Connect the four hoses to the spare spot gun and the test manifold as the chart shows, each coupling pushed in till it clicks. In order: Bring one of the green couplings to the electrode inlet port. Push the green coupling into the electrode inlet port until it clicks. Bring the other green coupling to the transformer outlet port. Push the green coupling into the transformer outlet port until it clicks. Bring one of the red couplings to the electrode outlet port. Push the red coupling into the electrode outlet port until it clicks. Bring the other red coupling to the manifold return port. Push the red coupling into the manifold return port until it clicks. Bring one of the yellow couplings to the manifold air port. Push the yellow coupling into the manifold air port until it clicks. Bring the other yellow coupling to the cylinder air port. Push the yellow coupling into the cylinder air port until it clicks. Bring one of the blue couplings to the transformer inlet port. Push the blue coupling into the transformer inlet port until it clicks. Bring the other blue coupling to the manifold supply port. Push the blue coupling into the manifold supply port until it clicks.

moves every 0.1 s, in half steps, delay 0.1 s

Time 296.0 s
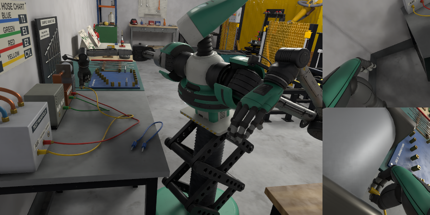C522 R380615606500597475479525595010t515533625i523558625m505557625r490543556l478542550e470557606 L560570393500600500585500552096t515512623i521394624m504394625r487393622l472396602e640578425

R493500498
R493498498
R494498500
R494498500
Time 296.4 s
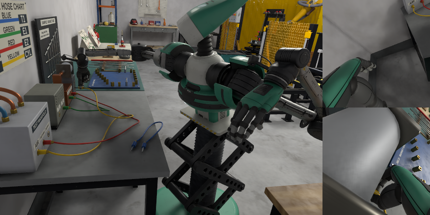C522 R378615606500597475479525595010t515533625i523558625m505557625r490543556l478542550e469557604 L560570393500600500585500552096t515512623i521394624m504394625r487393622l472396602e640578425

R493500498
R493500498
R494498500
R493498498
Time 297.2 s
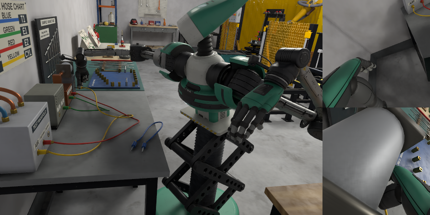C522 R377615606500597475479525595010t514533625i523558625m505557625r490543556l478542550e467557603 L560570393500600500585500552096t515512623i521394624m504394625r487393622l472396602e640578425

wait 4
R497500500
hold
R496498498
R493500498
R492500499
R490500498
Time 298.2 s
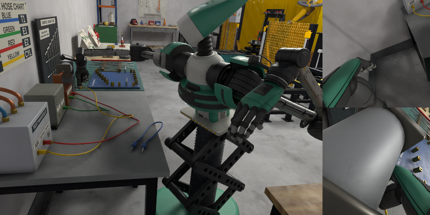C522 R377615606501597475480525595010t514533625i523557625m505557625r490543556l478542550e467557603 L560570393500600500585500552096t515512623i521394624m504394625r487393622l472396602e640578425

hold
R489500496
hold
hold
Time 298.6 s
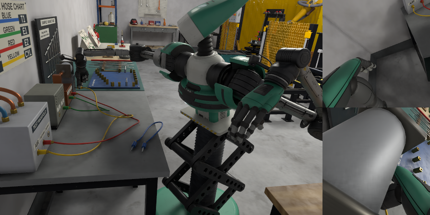C522 R376615606501597475480525595010t514532625i523557625m505557625r490543556l478542550e466557602 L560570393500600500585500552096t515512623i521394624m504394625r487393622l472396602e640578425

hold
R500500500500500500500
hold
hold
hold
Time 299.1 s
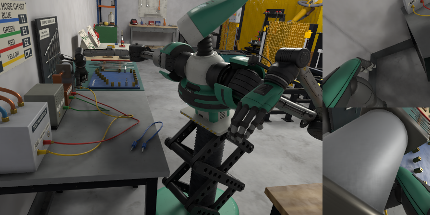C522 R376615606501597475480525595010t514532625i523557625m505557625r490543556l478542550e466557602 L560570393500600500585500552096t515512623i521394624m504394625r487393622l472396602e640578425

hold
R500500500
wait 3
Rt502520494i499491497m500491496
Rt500503499i500498499m500498499
Rt500499500i500501500m500501500
Rt500499500i499502500m500502500
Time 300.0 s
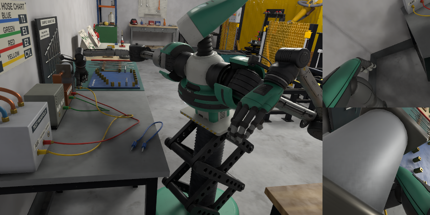C522 R376615606501597475480525595011t515531625i524558625m505557625r490543556l478542550e466557602 L560570393500600500585500552096t515512623i521394624m504394625r487393622l472396602e640578425

Rt500499500i500502500m500502500
Rt500499500i500503500m500503500
Rt500497499i500505500m500505500r500499502l500499502
Rt500498499i500504500r500497504l500499503
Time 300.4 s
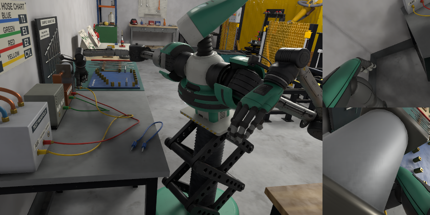C522 R376615606501597475479525595016t515529625i523560625m505560625r490543556l478542550e466557602 L560570393500600500585500552096t515512623i521394624m504394625r487393622l472396602e640578425

Rt500500499m501503500r500498506l501498506
Rr500499505l500499503
Rr500500504
Rl500500502
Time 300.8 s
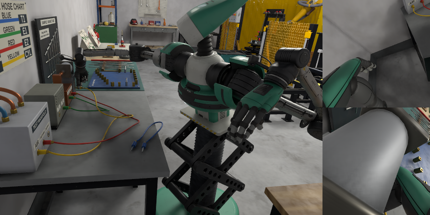C522 R376615606501597475479525595022t515528624i523564625m506564625r490540562l478540556e466557602 L560570393500600500585500552096t515512623i521394624m504394625r487393622l472396602e640578425

Rt500501500r500500502
Rr500500502
Rl500500502
R501496501i500501500m500501500
